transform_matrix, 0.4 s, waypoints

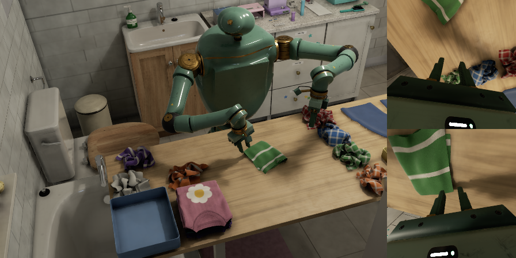R 460 -96 59, -8 21 -97, 33 -92 -23, 30. L 536 182 182, 11 -13 -98, -76 63 -17, 36. Base. Camera 1736 -585 1243, -77 16 -62, 26 96 -7
right matrix: 0.940 0.332 -0.078 0.460 0.341 -0.916 0.212 -0.096 -0.001 -0.226 -0.974 0.059; gripper: 0.030
left matrix: -0.640 -0.760 0.113 0.536 -0.768 0.627 -0.132 0.182 0.030 -0.171 -0.985 0.182; gripper: 0.036
base: 0.000 0.000 0.000

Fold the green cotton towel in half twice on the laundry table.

right matrix: 0.937 0.347 -0.035 0.458 0.348 -0.932 0.098 -0.092 0.001 -0.104 -0.995 0.060
left matrix: -0.640 -0.760 0.113 0.536 -0.768 0.626 -0.133 0.182 0.030 -0.172 -0.985 0.182
